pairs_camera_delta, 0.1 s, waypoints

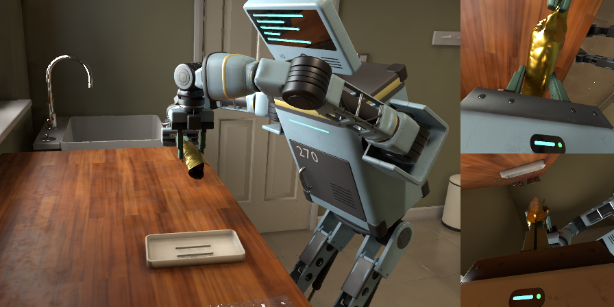R -132 -26 1282, 26 29 -92, 96 -4 26, 2. L -106 1 1180, -4 96 29, 96 -4 26, 45. Camera 495, 4 -96 -29

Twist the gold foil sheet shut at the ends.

R: position x=+0 y=+0 z=+0 rotation rx=-3.7 ry=-4.1 rz=+13.1 grip=+1 | L: position x=+0 y=+0 z=-1 rotation rx=-0.5 ry=+0.0 rz=+0.2 grip=-5
